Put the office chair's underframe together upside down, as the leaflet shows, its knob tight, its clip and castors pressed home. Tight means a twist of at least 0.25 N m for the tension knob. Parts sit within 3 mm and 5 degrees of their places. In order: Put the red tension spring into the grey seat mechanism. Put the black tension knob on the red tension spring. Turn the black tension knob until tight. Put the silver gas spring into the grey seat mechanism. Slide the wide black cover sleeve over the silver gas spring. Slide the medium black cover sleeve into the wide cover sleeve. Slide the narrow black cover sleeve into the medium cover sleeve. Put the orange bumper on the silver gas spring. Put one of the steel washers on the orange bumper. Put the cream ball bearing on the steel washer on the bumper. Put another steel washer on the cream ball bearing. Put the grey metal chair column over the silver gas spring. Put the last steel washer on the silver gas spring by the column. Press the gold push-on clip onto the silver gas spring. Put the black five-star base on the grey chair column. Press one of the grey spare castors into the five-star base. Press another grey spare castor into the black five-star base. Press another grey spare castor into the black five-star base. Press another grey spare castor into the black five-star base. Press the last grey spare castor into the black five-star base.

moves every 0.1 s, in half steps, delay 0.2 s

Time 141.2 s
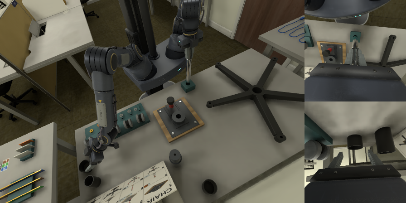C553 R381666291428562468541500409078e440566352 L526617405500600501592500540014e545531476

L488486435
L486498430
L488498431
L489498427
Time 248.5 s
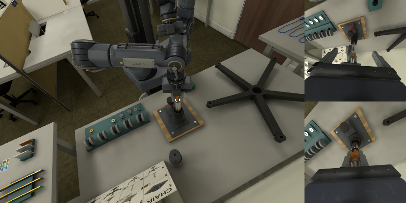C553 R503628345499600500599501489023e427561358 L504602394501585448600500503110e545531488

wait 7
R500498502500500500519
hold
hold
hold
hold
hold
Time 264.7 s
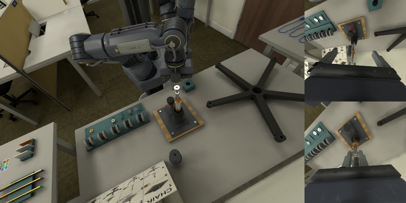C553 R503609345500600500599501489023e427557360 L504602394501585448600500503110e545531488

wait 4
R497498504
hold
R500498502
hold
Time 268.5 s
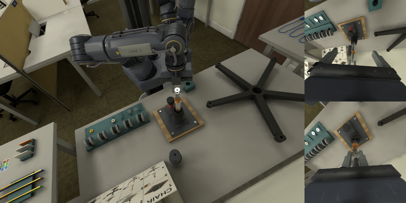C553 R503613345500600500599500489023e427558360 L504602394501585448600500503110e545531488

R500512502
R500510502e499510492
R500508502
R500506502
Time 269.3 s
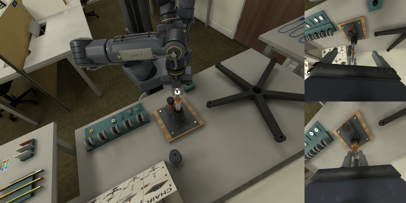C553 R503616345500600500599500489023e427560358 L504602394501585448600500503110e545531488

hold
hold
hold
hold
R500498502500500500515
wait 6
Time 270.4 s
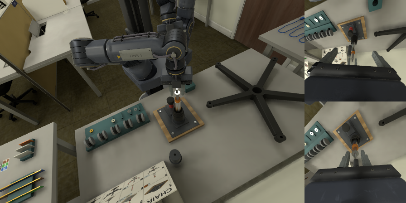C553 R503616345500600500599500489038e427560358 L504602394501585448600500503110e545531488

hold
R500478502
R495456503500498500500
R473446503498494500500
R446448504500492500500e457478535
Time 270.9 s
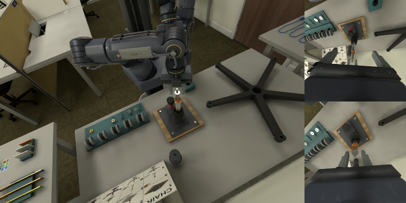C553 R503612345500600501599500489038e427558360 L504602394501585448600500503110e545531488

R419466510500488500500
R406486513500486500500e420482559
R402498513500484500500
R399502510500484502500e420500559
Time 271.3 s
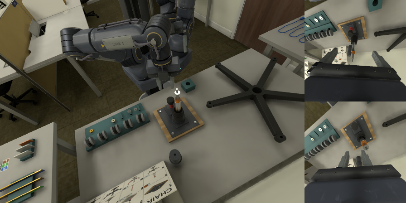C553 R488605346500600500600500498038e414553371 L504602394501585448600501503110e545531488

R398504512500484502500
R398508512502484502500e417540534
R399516508502484500500
R401524506500486500500e425544541
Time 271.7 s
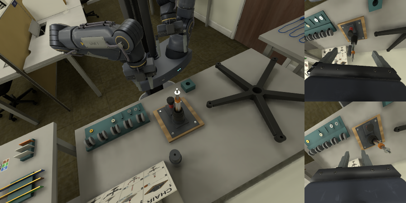C553 R466606348500600500600500510038e396557381 L504602394501585448600501503110e545531488

R407536509500486502500
R413548511500488502500
R419556508500488502500
R423562508500488502500
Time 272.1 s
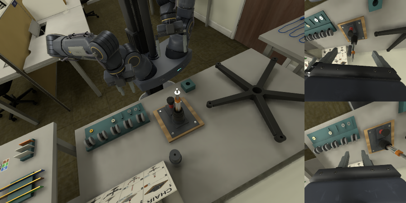C553 R446613350500600500598500520038e380569390 L504602394501585448600500503110e545531488

R427564509502488500500
R428562507502490500500
R425562509500490502500
R427560509498490502500
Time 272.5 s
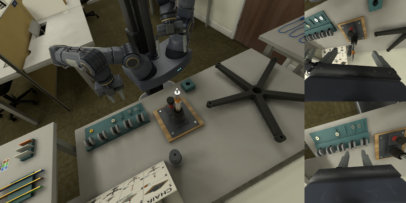C553 R429627351500600501596499528038e369584398 L503602394501585448600500503110e545531488

R423562508500488500500
R425562509500488500500
R435564509500492502500
R446570506500494502500e488556543
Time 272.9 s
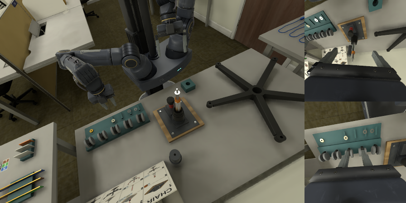C553 R415639353501600500593499536038e363594408 L503602394501585448600500503110e545531488

R460576505500494502500 Le500502500
R475576502
R488572500e496542511
R492570499
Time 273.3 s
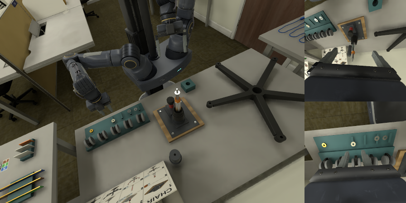C553 R404657354500600500592500540038e360608418 L503601394501585447600500503110e545531488

R496554497
R498536500
R500516500
hold
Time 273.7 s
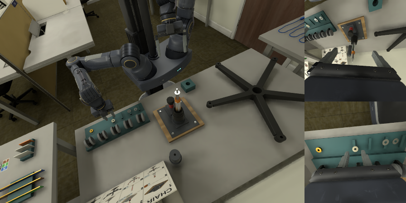C553 R402670354500600500592500540038e360615419 L503602394501585447600500503110e545532488

hold
R500498502
hold
hold
hold
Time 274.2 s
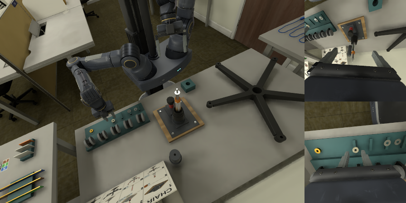C553 R402670354500600500592500540038e360615419 L503602394501585447600500503110e545532488

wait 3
R502506500e500512500
R502512500500500500503
R502518498
R502522498500500500497
R504526499
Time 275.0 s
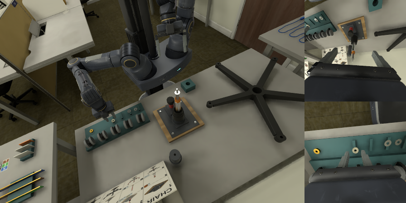C553 R402672354500600500592500540038e360617419 L503602394501585448600500503110e544531487

R502524498498498500497
R502518498
R502512500500500500497
R502506500
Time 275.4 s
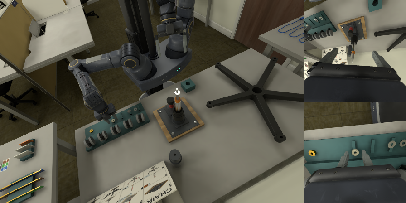C553 R402678353500600500591500541035e360620419 L503602394501585448600500503110e545531487

hold
hold
hold
hold
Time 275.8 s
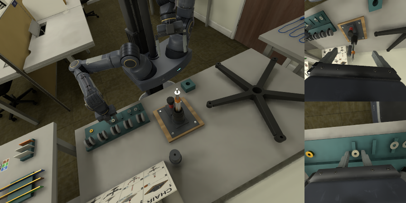C553 R403679353500600500591500541034e360620419 L503602394501585447600500503110e545531487

hold
hold
hold
R502498500
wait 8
R502500502
hold
R500500502
Re500508502
hold
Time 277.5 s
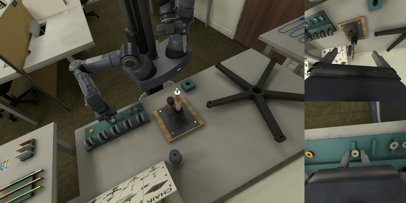C553 R403679353500600500591500541034e360620419 L503602394501585447600500503110e544531487

R502498502
R502498502500500500497
R502500500500500500496
R502498500500500500508
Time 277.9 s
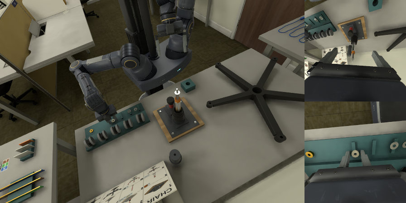C553 R403679353500600500591500541034e360621419 L503601394501585447600500503110e545532488

hold
R500498502500500500497
hold
hold
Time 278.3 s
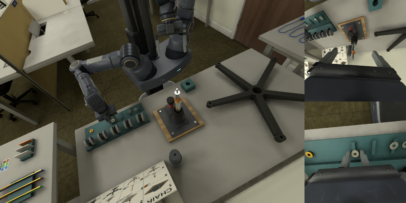C553 R403679353500600500591500541030e360621419 L503602394501585447600500503110e545532488

hold
hold
R502500500500500500497
hold
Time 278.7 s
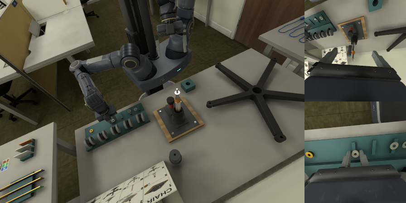C553 R403679353500600500591500541027e360621419 L503602394501585447600500503110e545532488

R502498500500500500497
hold
hold
hold
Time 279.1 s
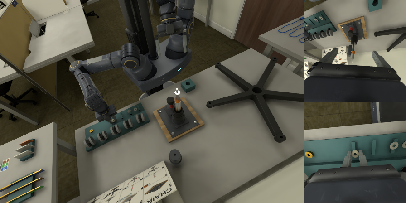C553 R403679353500600500591500541022e360621419 L503602394501585447600500503110e545532488

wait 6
R500478502
R498454502
R498428500e498464500
R502412500 Le500496500
R511406498500502500500
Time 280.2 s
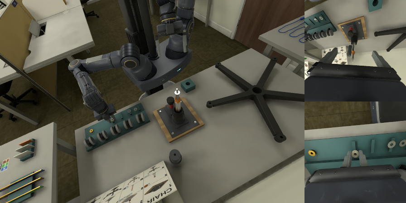C553 R402673353500600500591500541022e360616419 L503602394501585447600500503110e545531487

R523410498500504500500
R538412495500506500500
R552418491500510500500
R563426489500512500500e516448444
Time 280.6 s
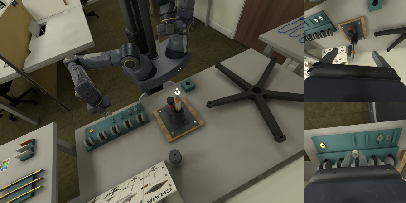C553 R405654352500600500592500539022e361605414 L503602394501585447600500503110e545531488

R569432488500514500500
R571440491500514500500
R573442491500514500500
R573442489500514500500
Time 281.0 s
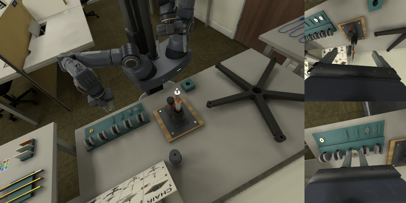C553 R419638350500600500595500530022e365592402 L503602394501585448600500503110e545532488

R575438487500514498500e545426453
R577440488500512498500e553414465
R577440488500512500500
R575442487500514500500
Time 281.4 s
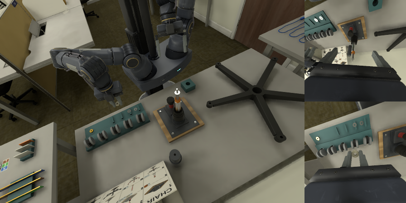C553 R435625347500600500598500520022e375576392 L503602394501585447600500503110e545531488

R574444487500514498500
R577444490500514498500
R581446492498514500500
R582454497498512500500
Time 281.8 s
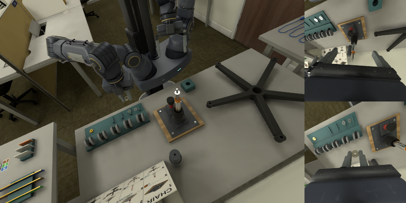C553 R451613343500600501600500510022e388562385 L503602394501585448600500503110e545531487

R577468502500510500500e563464479
R579478504500510498500
R578486508498508498500
R577492510498506500500e553490465
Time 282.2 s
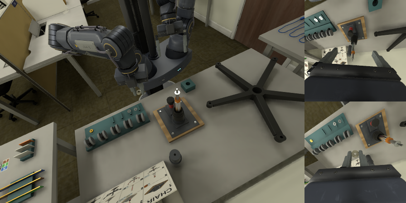C553 R468605343499600501600501501022e403553380 L504602394501585448600500503110e545532488

R577494510500506500500
R577498510500508500500
R575500510498508498500e555512455
R577498510498506498500
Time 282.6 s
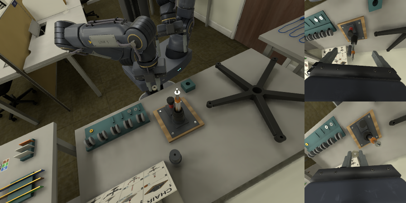C553 R485603344499600501600501495022e415552372 L504602394501585448600500503110e545531488

R570500507500506498500
R552512505
R530524503500502500500
R510522502
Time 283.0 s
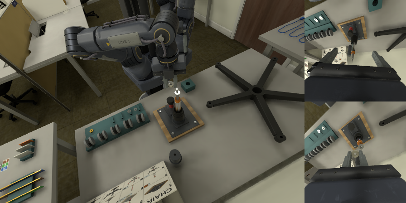C553 R501604345500600500599500490022e427555363 L504602394501585448600500503110e545531488

R502516500
R500508502
hold
hold
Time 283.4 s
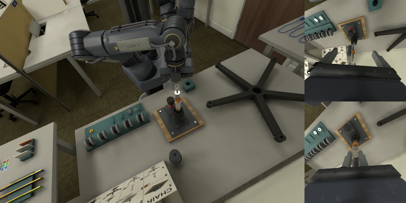C553 R503608345500600500599501490022e428556362 L504602394501585448600500503110e545531488

hold
hold
R497498504
hold
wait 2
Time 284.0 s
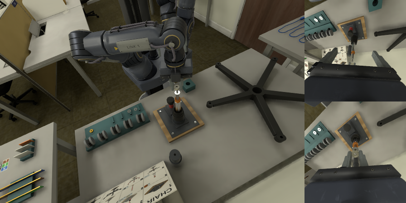C553 R503608345500600500599500490022e427556362 L504602394501585448600500503110e545531488

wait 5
R500502500
R502504498e501508492
R502504500
R499504504
R499504504
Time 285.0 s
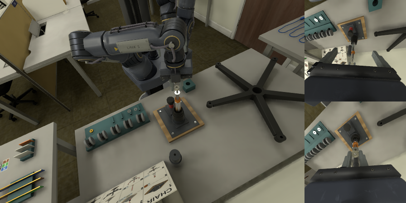C553 R503609345500600500599500490022e427556362 L504602394501585448600500503110e545531488

R499504504
R500504502
R500504502
R500504502
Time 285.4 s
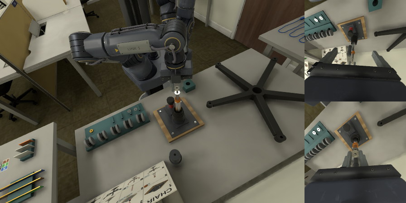C553 R503610345500600500599500490022e427557361 L504602394501585448600500503110e545531488

R500506502
hold
hold
hold
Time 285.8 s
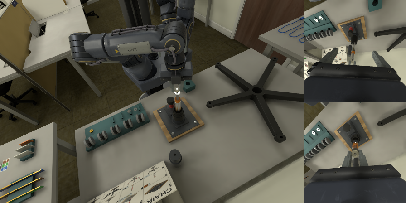C553 R503612345500600501599500490022e427557361 L504602394501585448600500503110e545531488

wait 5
R500502502
R500504502
R500508502
R502510502
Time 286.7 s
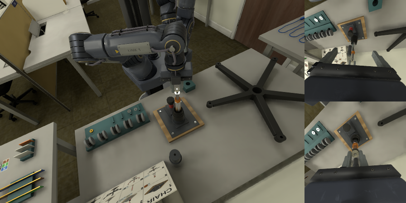C553 R503612345500600500599500490022e427557361 L504602394501585448600500503110e545531488

R501510504
R499510504
hold
R500504502
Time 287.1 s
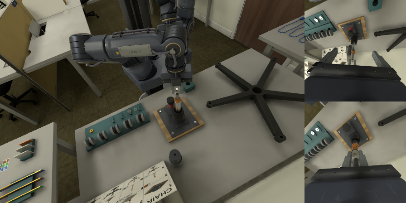C553 R503614345500600500599500490022e427557361 L504602394501585448600500503110e545531488

hold
hold
R500502502500500500516
hold
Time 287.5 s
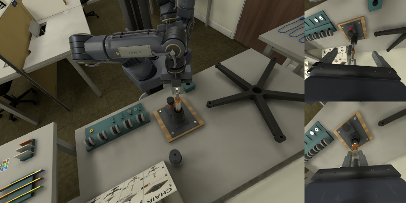C553 R503615345500600500599500490022e427558360 L504602394501585447600500503110e545531488

hold
hold
hold
hold
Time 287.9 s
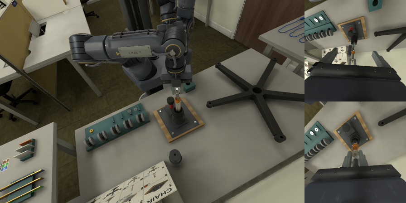C553 R504615345500600500599500490032e427558361 L504602394501585448600500503110e545531488

hold
hold
R497478504e500498502
R493456503
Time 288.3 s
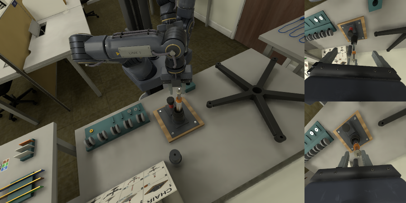C553 R504615345500600500599500490038e427558360 L504602394501585448600500503110e545531488

R471448505500496500500
R442454506500492500500
R417472507500488500500e431478553
R407492509500486500500
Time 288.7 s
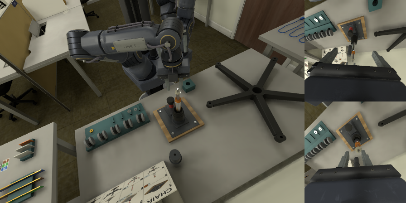C553 R497606345500600500600500492038e422554366 L504602394501585448600501503110e545531488

R403500511500484502500e425486566
R404500511500484502500
R404502511500484500500e424516547
R404506511500484500500
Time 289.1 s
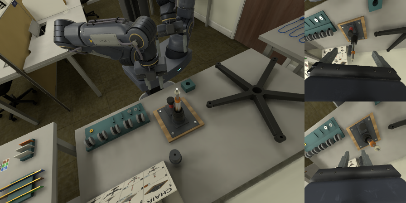C553 R479605347500600500600500502038e410551377 L504602394501585448600501503110e545531488

R404520515500484502500
R411536520502484502500
R424552529502484500500
R437562535500484500500
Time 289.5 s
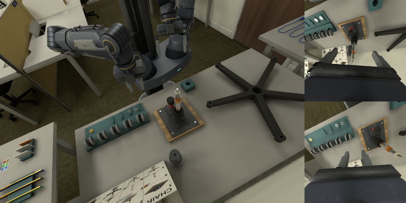C553 R457609350500600500599500516038e388561386 L504602394501585448600501503110e545531488

R446570539500486502500
R452574538500486502500
R454574538500486500500e450570529
R452574540500488500500
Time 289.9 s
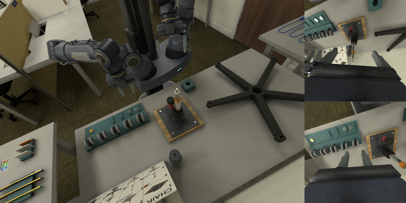C553 R446622357500600500597500525038e378572391 L503602394501585448600500503110e545531488

R450574540500488500500
R451574536500488502500
R458576529502488502500
R469578523500490500500e477566538
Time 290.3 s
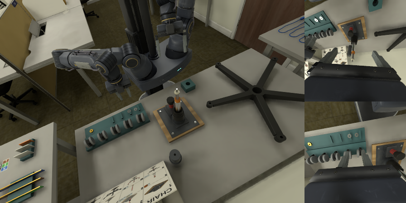C553 R434641366500600500593500536038e365591403 L503602394501585448600500503110e545531488

R477578514500494500500
R482572507
R489570502e494546511
R492568499
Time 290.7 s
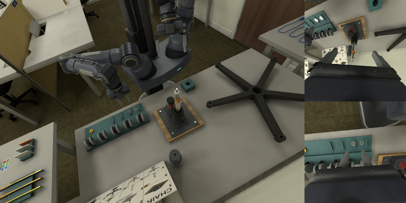C553 R428658369500600500591500540038e361603410 L503602394501585448600500503110e544530487

R496552499
R496534501
R498516502
hold
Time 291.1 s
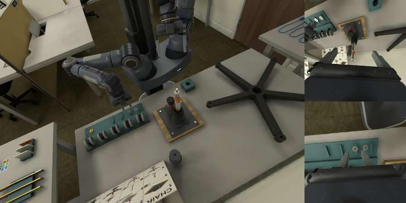C553 R427670369500600500591500540038e361611411 L503602394501585447600500503110e545532488

R502498500
R502498500
hold
hold
